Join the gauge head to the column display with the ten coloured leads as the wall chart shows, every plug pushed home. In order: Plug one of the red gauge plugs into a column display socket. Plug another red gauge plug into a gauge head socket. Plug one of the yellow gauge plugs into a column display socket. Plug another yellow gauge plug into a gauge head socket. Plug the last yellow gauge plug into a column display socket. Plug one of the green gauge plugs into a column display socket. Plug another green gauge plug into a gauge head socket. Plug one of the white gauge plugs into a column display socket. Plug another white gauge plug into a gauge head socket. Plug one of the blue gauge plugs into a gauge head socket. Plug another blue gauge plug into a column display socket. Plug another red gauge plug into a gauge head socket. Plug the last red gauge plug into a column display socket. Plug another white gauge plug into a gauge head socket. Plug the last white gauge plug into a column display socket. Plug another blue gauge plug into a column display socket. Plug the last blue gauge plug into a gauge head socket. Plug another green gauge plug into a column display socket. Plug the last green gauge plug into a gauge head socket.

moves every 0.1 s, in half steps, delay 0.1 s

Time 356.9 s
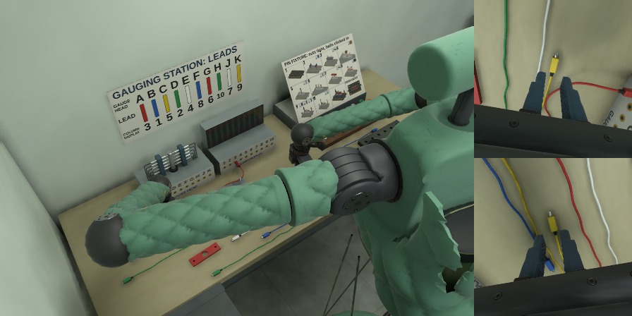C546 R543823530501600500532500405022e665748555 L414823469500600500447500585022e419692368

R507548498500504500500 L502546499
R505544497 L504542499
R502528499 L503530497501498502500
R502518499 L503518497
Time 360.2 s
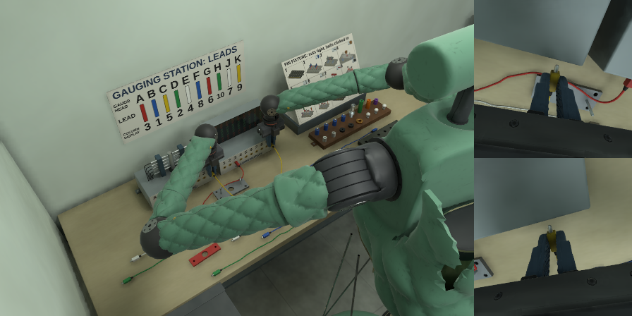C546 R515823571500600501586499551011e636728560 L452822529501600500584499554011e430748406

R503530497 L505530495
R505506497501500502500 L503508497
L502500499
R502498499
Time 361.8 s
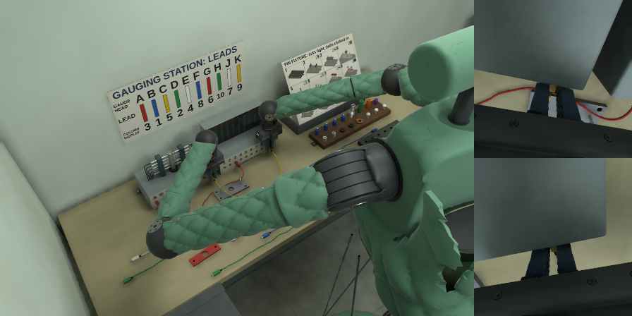C546 R513827574500600500585500552011e633730559 L451827532501600500584499553011e432751409

R494498515 L490498514501500502500
R495498511 L491498512
R498498510502500500500
hold
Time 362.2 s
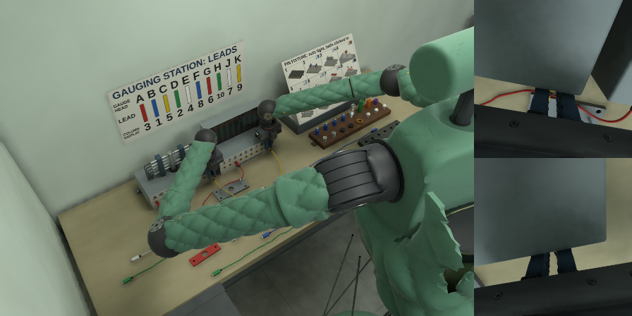C546 R513827574500600500585500553011e632730558 L450827533501600500585499553011e432751410

hold
R499498504 L497500503
R502500500503500503514 L500500500501500502514
R502500500501500502507 L500500500501500502507
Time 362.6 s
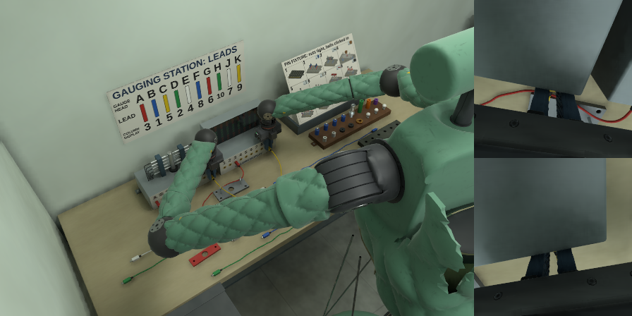C546 R513827574500600500585500553011e632730558 L450827533501600500585499553011e432751410

hold
hold
hold
hold
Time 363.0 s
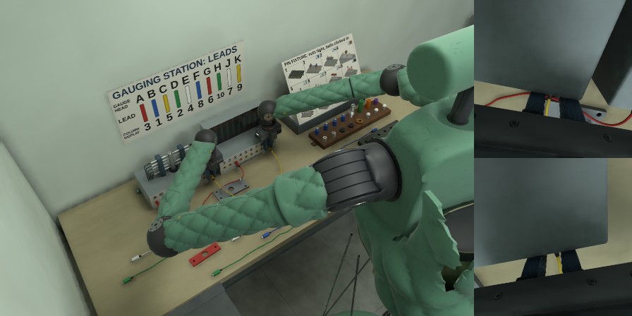C546 R513827575499600501585500553018e633730559 L449828533500600500585500553018e432751410

R504492499 L505492497
R508478494 L506480491
R512462484 L510464486
R523452475 L517452473
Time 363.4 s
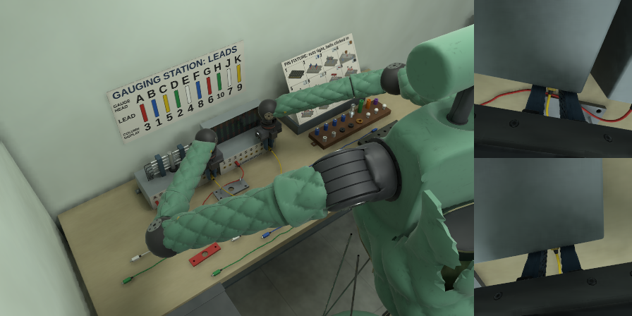C546 R513824574499600501585500553018e635728560 L450824532500600501585500553018e431749408

R537452468500504500504 L524452461500496500504
R552466472500518500500 L520466453500486500500
R569484478500536500500 L514484446500472500500e498496467
R589498481500556500500e573522504 L512498435500456498500
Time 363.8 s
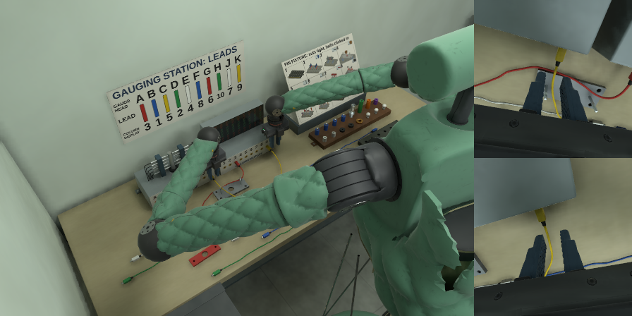C546 R524817568499600501591500541022e647725563 L454818523500600501579500562022e428744400

R601500482498570500500 L512502427500444498500
R611500485498578500500 L511500422500436500500
R611498486500578500500 L511498422498436500500
R609500484500580500500 L509498424498436500500
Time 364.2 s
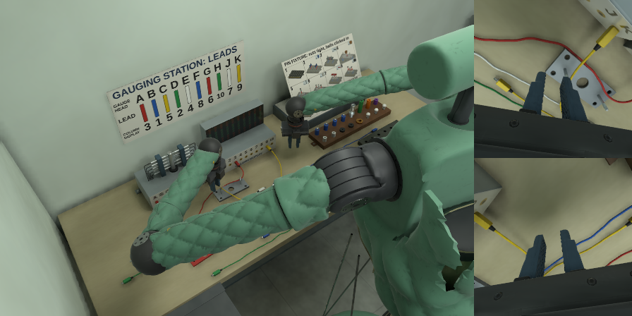C546 R546817565500600501599500488022e669728564 L456818507500600501544499590022e426737386

R606500479498580500500 L509498422500436500500
R604504479498580500500 L511500422500436500500
R601506482500580500500 L513504423500436500500
R591512484500574500500 L510510435500440500500
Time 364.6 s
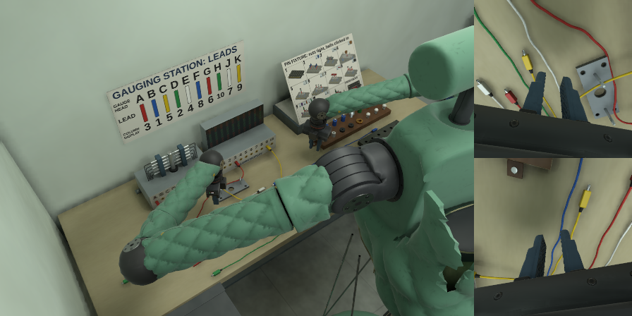C546 R568818561500600501576500435022e692733560 L459819491499600501499499600022e424726375

R578514486498566500500 L507514446500446500500
R549512492499544498500 L504510468500464500500
R525506498500524498500 L502506484500480500500
R506502500500510500500 L500502494498492500500
